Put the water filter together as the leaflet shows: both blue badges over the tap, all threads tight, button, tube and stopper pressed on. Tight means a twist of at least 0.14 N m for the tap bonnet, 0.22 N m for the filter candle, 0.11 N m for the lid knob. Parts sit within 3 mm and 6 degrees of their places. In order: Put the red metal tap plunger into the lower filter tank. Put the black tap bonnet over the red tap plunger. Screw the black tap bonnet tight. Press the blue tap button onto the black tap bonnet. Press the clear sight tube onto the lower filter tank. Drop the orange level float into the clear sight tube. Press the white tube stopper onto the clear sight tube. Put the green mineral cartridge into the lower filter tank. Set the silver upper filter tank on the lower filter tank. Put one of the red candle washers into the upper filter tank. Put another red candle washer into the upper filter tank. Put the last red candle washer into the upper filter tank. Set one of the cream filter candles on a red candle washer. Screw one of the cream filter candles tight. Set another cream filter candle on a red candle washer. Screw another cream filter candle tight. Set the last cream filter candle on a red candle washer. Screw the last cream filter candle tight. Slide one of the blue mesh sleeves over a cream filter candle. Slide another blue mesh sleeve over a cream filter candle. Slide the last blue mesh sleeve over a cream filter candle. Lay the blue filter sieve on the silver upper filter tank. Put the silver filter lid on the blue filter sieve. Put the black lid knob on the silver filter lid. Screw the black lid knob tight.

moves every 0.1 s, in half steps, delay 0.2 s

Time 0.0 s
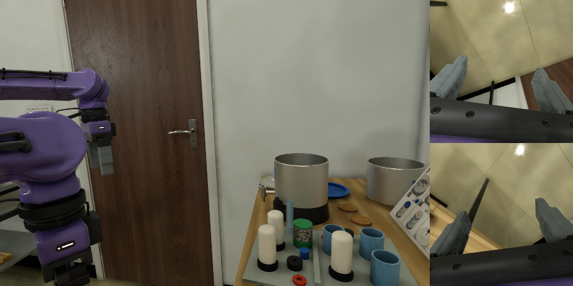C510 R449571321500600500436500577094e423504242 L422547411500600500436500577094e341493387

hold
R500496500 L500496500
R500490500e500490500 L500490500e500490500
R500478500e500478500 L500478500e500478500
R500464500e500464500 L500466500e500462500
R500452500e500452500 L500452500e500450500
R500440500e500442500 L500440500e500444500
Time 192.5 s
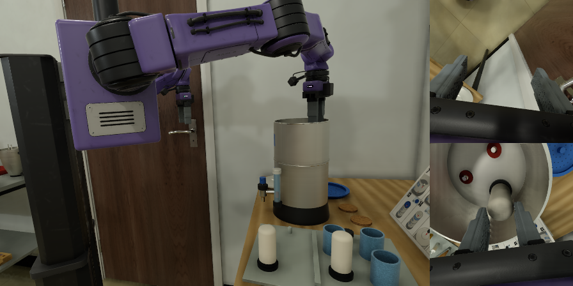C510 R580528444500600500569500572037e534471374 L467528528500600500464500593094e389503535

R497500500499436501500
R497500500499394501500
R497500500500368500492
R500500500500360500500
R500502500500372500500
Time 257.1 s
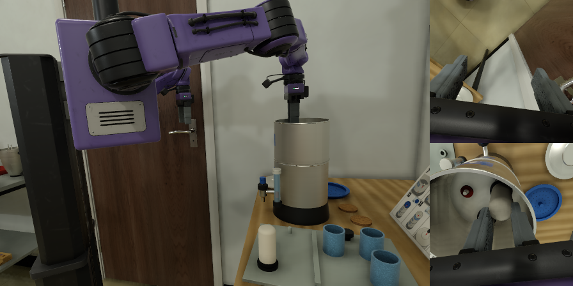C510 R567528458500600500497500600029e531470382 L467528528500600500464500593094e389503535

R500516500
R500516500500500500500
R501512499500532500500
R501512499499568501497
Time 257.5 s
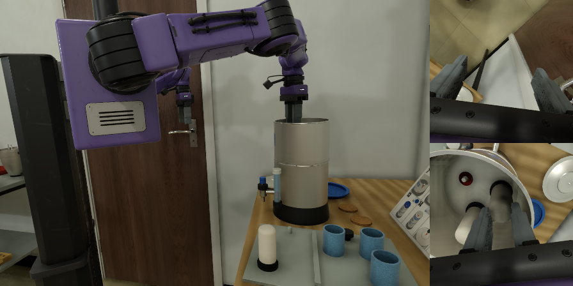C510 R567530458500600500475500597030e531470382 L467528528500600500464500593094e389503535

R501512499499606501508
R501512499499634501500
R501512499499652501500
R501512499500660500500
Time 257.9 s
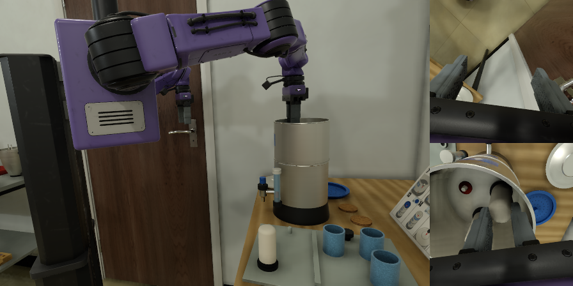C510 R567530458500600500517500599030e531471382 L466528528500600500464500593094e389503535

R501512499500664500500
R501512499500664500500
R501512499501664501500e506522494
R501512499501664501500
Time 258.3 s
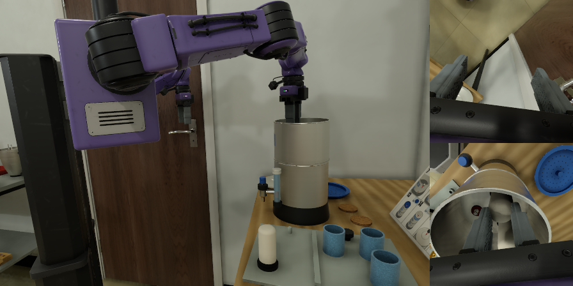C510 R567530458501600500584500554030e532472382 L466528528500600500464500593094e389503535

R501512499501664501500
R501512499499664501500
R501512499499664501500
R501512499499664501500
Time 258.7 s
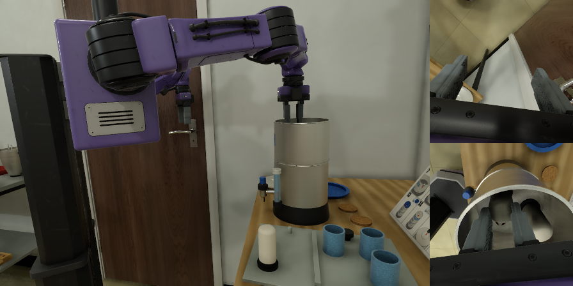C510 R567530458501600501596500473030e532474382 L466528528500600500464500593094e389503535

R501512499500664503500
R501512499501664501500
R501512499501664501500
R501512499500664500500
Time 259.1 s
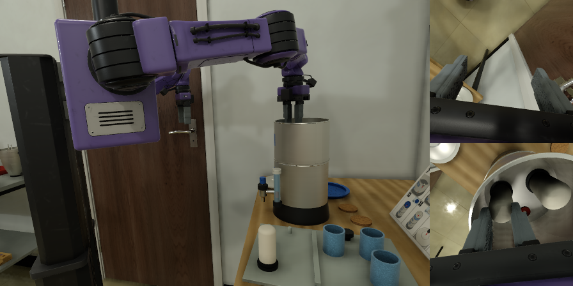C510 R567530458500600500544500410030e532476382 L466528528500600500464500593094e389503535

R501512499499664501500e503526500
R501512499500664503500
R501512499501664501500
R501512499501664501500
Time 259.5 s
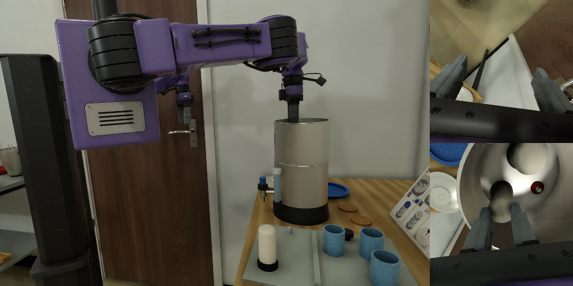C510 R567530458501600500462500407030e533478382 L466528528500600500464500593094e389503535

R501512499500664500500
R501512499499662501490
R501512499499650501500
R501514499499632501509
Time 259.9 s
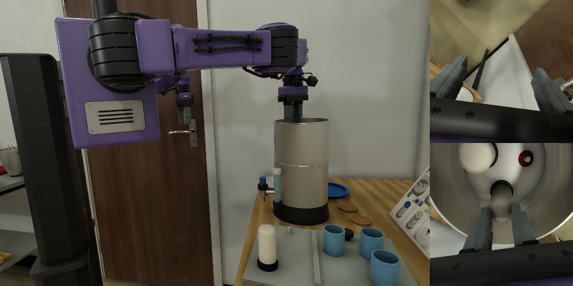C510 R567530458501600500406501467020e533481382 L466528528500600500464500593094e389503535

R501514499499592501500
R503502500500478500500
hold
hold
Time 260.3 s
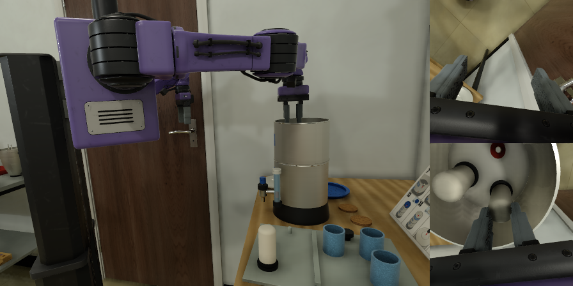C510 R567530458501600500402501518029e533483382 L466528528500600500464500593094e389503535

hold
hold
R503492500500498500507
R503486497
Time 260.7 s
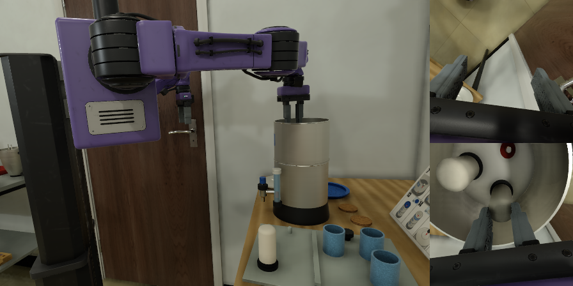C510 R567530458501600500400501493029e533482382 L467528528500600500464500593094e389503535

R501484499
hold
hold
R500498500
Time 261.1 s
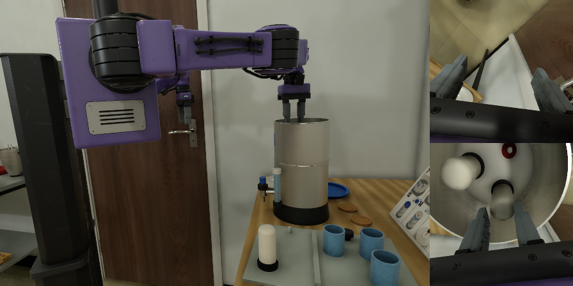C510 R567528458500600500400500493037e533481382 L467528528500600500464500593094e389503535

hold
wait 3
R500504500
hold
R500506500
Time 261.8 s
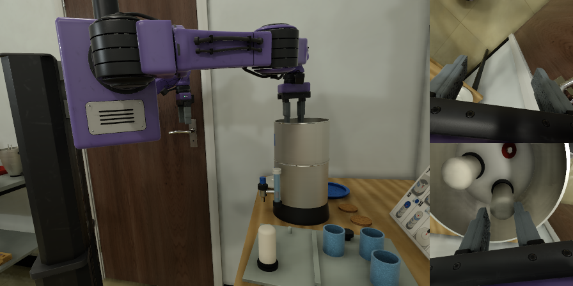C510 R567528458500600500400500493037e533481382 L467528528500600500464500593094e389503535

hold
hold
hold
R500500500499496501500
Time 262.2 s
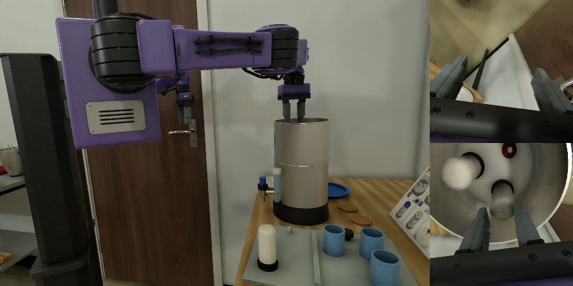C510 R567529458500600500400500493037e533481382 L467528528500600500464500593094e389503535

R499500499499470501500
R497500500499438501500
R497500500500400500500
R499500499500374500500
R499500499500358500500
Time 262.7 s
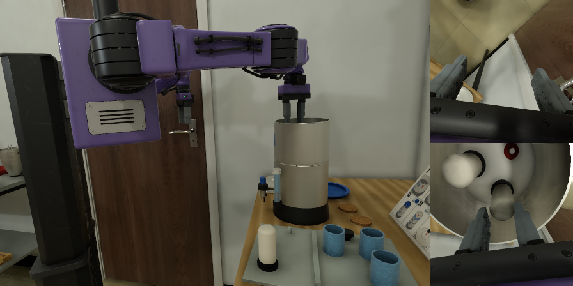C510 R567529458500600500403500476037e532480382 L467528528500600500464500593094e389503535

R501500499500350500500
R500500500500348500500
R500500500500346500500
R500500500500346500500
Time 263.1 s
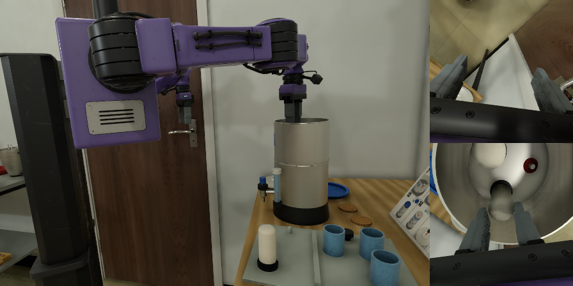C510 R567529458500600500443500418037e532477382 L467528528500600500464500593094e389503535

R500498500500346500500
R500500500500346500500
R500500500500346500500
R500500500500346500500
